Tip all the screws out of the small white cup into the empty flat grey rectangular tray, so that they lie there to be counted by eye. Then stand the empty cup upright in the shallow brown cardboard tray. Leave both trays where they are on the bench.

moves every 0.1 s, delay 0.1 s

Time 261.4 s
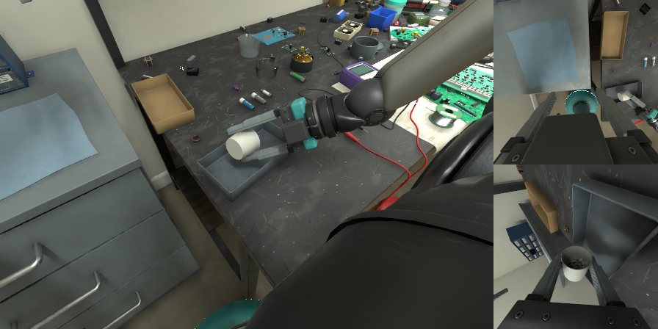C552 R495581327414550511539577450049e580494308 L429521320500600500581500559080e424491259

R500500500495503501500
R500500500495502501500
R500500500495502502500
R499501500496502501500
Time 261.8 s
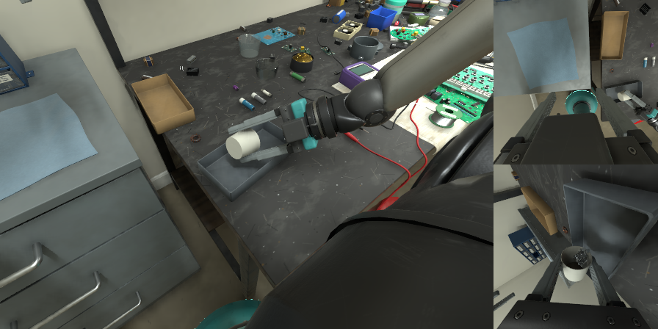C552 R495581327414549510535573442049e579494309 L429521320500600500581500559080e424491259

R500501500496503501500
R500500499496503501500
R499500499496502501500
R499500500496502501500e496498502
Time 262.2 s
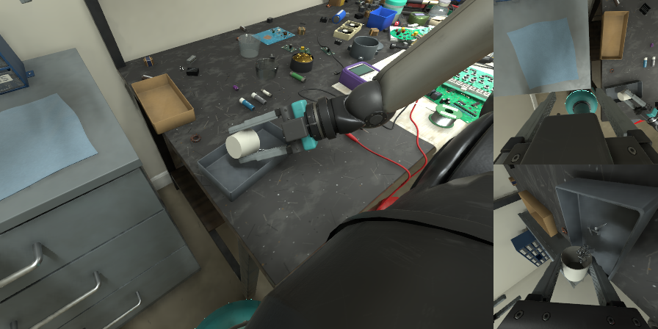C552 R494581327413548511531570436049e579494309 L429521320500600500581500559080e424491259

R499500500496502501500
R498500499496502501500
R498500499497502501500
R498500499497502501500
